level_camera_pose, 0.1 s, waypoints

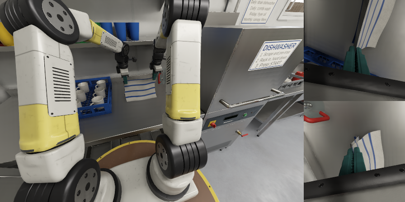R 17 354 784, -11 94 34, 28 35 -89, 3. L -198 354 716, -10 94 34, 28 35 -89, 3. Camera 516, 0 60 80, 100 0 0
R504589446489594534528535411003 L451588429490594534528535411003

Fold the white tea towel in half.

R504585448489593536528538412000 L450585430489593535528537411006
